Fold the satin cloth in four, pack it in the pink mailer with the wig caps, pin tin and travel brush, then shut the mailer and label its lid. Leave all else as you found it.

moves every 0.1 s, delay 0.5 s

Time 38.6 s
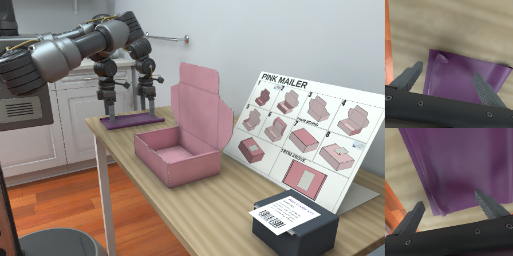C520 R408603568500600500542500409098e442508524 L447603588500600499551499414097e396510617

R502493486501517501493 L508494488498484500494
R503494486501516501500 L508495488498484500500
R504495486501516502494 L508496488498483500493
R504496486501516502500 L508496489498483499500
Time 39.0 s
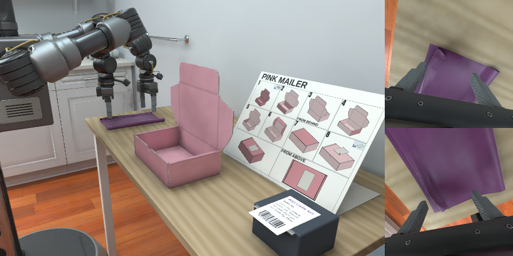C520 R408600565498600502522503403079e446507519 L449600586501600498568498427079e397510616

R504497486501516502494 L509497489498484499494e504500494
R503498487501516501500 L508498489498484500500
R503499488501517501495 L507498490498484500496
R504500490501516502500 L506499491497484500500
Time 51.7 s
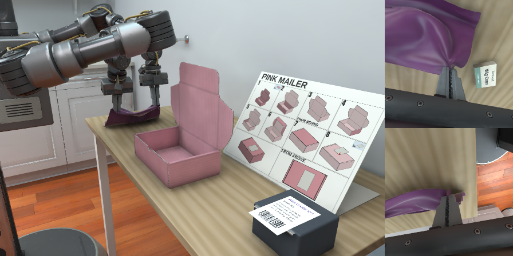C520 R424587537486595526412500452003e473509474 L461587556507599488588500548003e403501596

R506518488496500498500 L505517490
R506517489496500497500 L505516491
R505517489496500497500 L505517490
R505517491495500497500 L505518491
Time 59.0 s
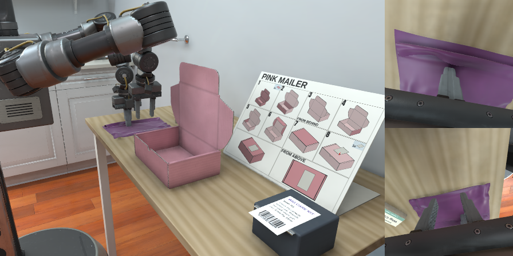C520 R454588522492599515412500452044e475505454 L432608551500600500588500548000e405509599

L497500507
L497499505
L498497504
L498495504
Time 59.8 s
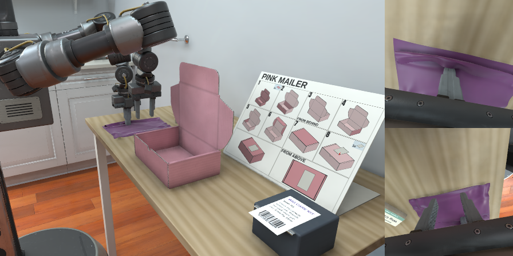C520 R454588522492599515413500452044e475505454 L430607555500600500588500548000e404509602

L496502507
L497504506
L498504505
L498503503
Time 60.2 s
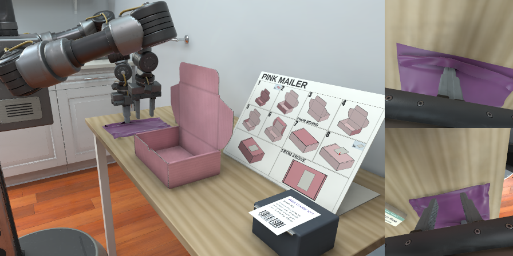C520 R454588522492599515413500452044e475505454 L429605557500600500588500548000e402507605

L498503502
L499502501
hold
hold
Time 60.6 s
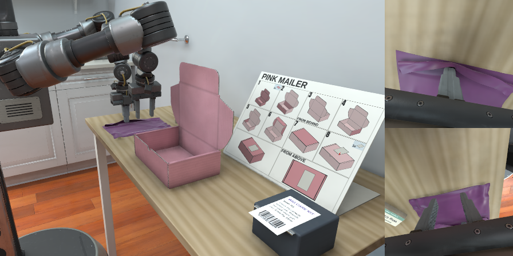C520 R454588522492599515413500452044e475505454 L428606560500600500588500548000e401507607

hold
hold
L499499501
L498497503
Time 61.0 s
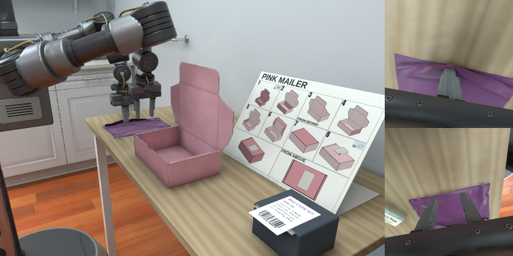C520 R454588522492599515413500452044e475505454 L427607561500600500588500548000e401508608

L498497504e496494503
L498497505
L498499506
L497502506
L497504505
L498503503
L499502502
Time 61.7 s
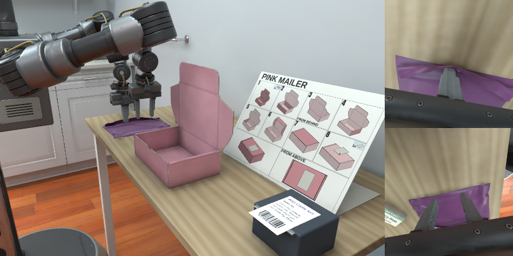C520 R454588522492599515413500452044e474505454 L427606562500600500588500548000e400507608

L499502501
hold
hold
hold
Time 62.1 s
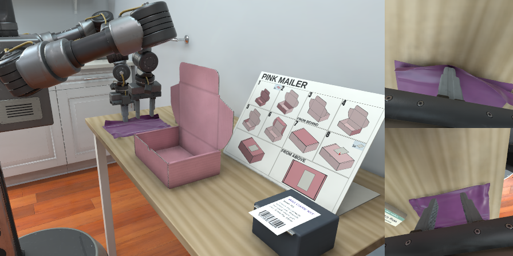C520 R454588522492599515413500452044e474505454 L426607564500600500588500548000e399507610

hold
hold
hold
L495500494
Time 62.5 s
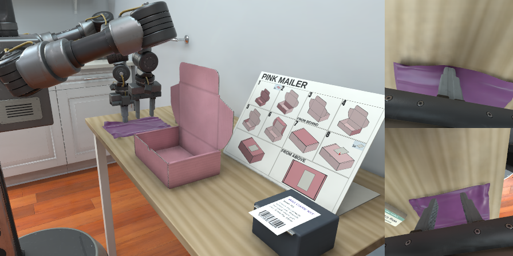C520 R454588522492599515413500452044e474505454 L425608564500600500588500548000e399508611

L491500489
L488500487
L487500489
L487500492
L488500493
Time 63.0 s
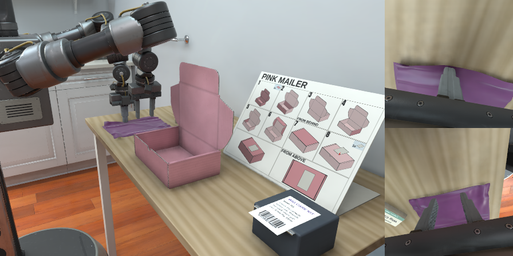C520 R454588522492599515413500452044e474505454 L425608564500600500588500548000e399508611

L489500494
L491500495
L495502497
L497503498
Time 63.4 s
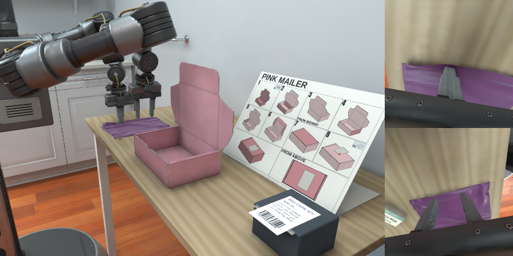C520 R454588522492599515413500452044e474505454 L420608559500600500588500548000e401508608

L497501499
L497499498
L495499497
L492500495
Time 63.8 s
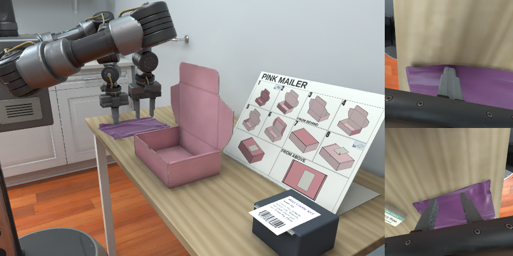C520 R454588522492599515413500452044e474505454 L416608557500600500588500548000e401508608

L488500493
L487500492e502496494
L488500493
L490500494
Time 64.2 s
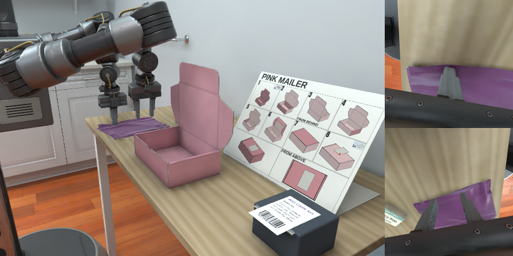C520 R454588522492599515413500452044e474505454 L416608557500600500588500548000e401508607

L493502496
L496503498
hold
hold
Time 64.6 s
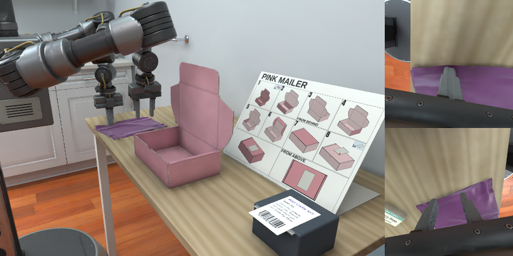C520 R454588522492599515413500452044e474505454 L411608554500600500588500548000e402507605

L501501501
L503499502
L509498506
L516498510
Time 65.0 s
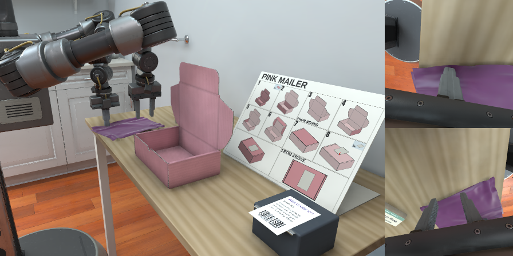C520 R454588522492599515413500452044e474505454 L408608552500600500588500548000e402507604

L524499515
L528500517
L531500518
L530500517e498500505
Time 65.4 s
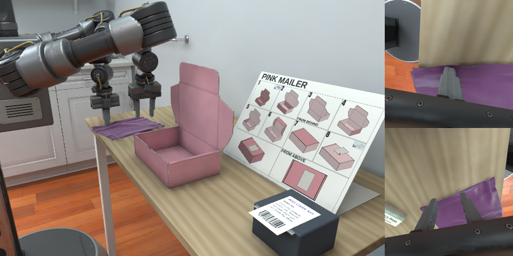C520 R454588522492599515413500452044e474505454 L409608553500600500588500548000e402507604

L528499516e498499503
L526499514e499499501
L525499514
L525500513
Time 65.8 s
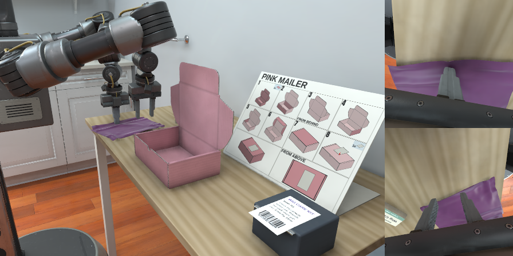C520 R454588522492599515413500452044e474505454 L419607559500600500588500548000e401507608

L524501513
L523501512
L515500508
hold
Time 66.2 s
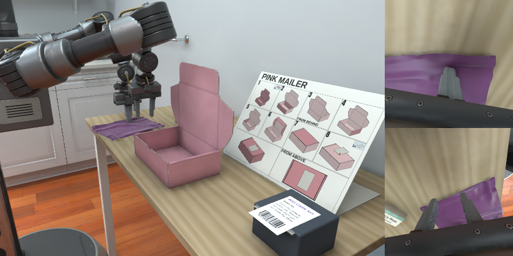C520 R454588522492599515413500452044e474505454 L432607566500600500588500548000e400508609

L500500500
hold
hold
L498492501500499500514
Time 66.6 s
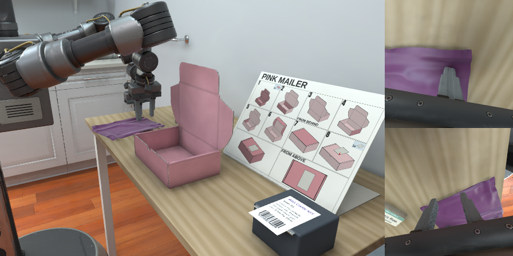C520 R454588522492599515413500452044e474505454 L441607570500600500588500548000e401509608

L496484502500499500518
L493479502500499500500
L489479501500498500518
L485480500500496500500e489483507
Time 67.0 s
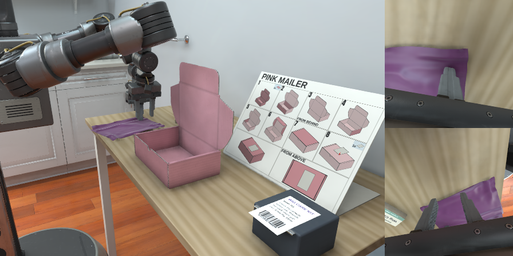C520 R454588522492599515413500452044e474505454 L441607571500600500588500548000e401509608

L480481499500496500509e488482508
L475480496500496500500
L471479493500497500508
L468479491500497500500
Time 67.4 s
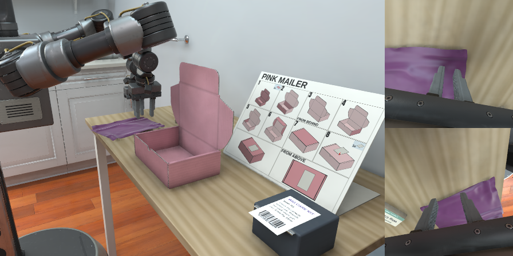C520 R454588522492599515413500452044e474505454 L438600571500600500587500549027e398504610

L469481491500497501500
L480488495
L492496498500499501500
hold
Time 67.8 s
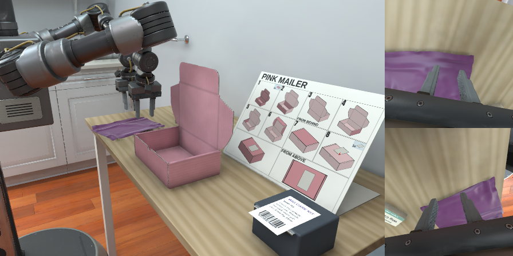C520 R454588522492599515413500452044e475505454 L430593570501600500584499554043e394499613

L500500500
hold
hold
R493507509499495500496 L500510492498497499496
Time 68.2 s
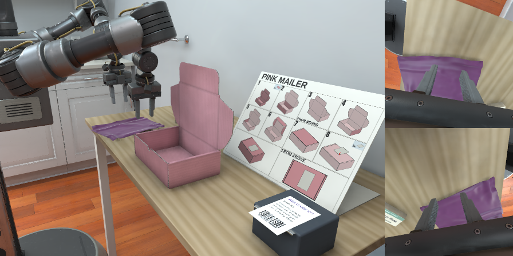C520 R454588522492599515413500452044e475505454 L420586567500600501582499557044e389493615

R487514517498491499492 L501521485497494498492
R485518520497488498500 L501525484497493497500e512518496
R487517518497488497489 L501523486497493497489e510516497
R488516513497488497500 L500520489496493497500e508516500
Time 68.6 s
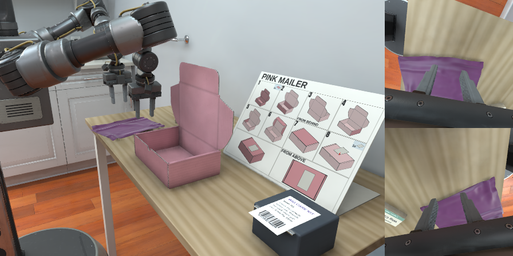C520 R454588522492599515413500452044e475505454 L420586567500600500582500557044e389493615

R491515509497489498500 L500517492497493498500e506515503
R494515506498493499500 L500515496498495498500
R495515504 L500514498
R496513503 L501511499
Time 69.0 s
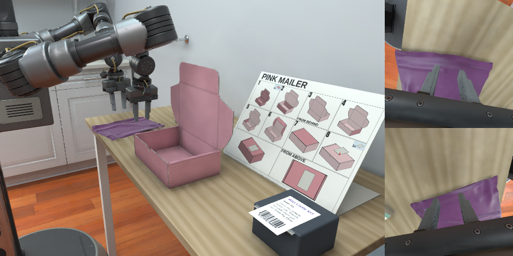C520 R449595529493599510421500439032e474508467 L420596562504600497577499564032e394500614

R496512502 L500509499
L500505499
R499503500 L500502500
hold
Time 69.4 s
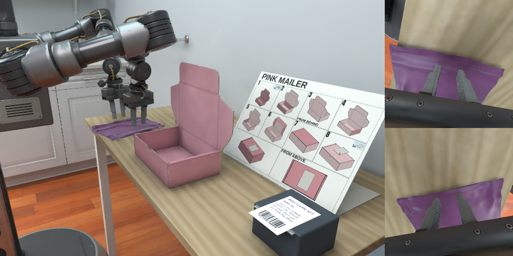C520 R446601532493600506428499431032e473511475 L420602559507600494572500569032e396506615

hold
hold
R500502501 L500502500
R500505501 L500505500
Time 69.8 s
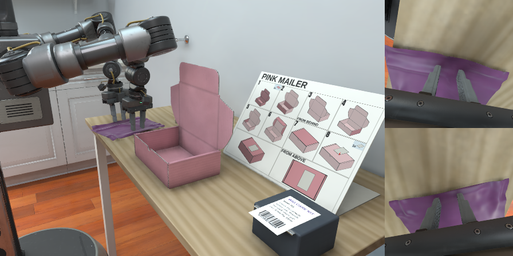C520 R445604533493600506428499431032e474514477 L421605559507600494572500569032e397508614

R500506501 L500507500
R499506501 L500506500
R499507501 L500506500
R500507501 L501506501
hold
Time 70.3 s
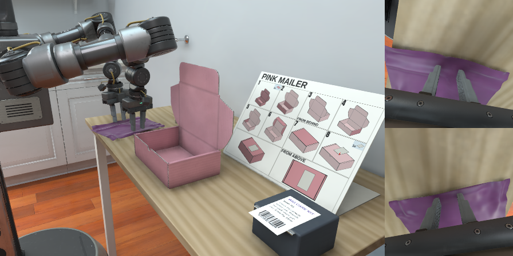C520 R445605533494600506428500431032e474514477 L421605559507600494572499569032e397508615

R500503500
hold
hold
R500503500500500500494 L501504501500500500494
